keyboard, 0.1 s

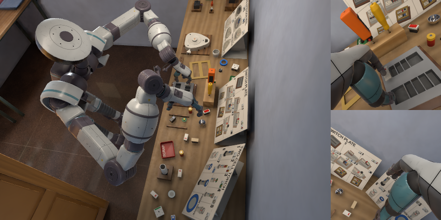R -26 889 530, 0 100 0, 98 0 -20, 119, tips 21 -13 152, 30 130 154, 6 130 155. L -34 1246 975, -13 99 2, -97 -13 19, 32, tips 21 -21 153, 22 -92 154, 9 -54 93. Base. Camera 1335, -11 85 51, 99 13 0

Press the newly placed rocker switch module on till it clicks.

L> f2 z2
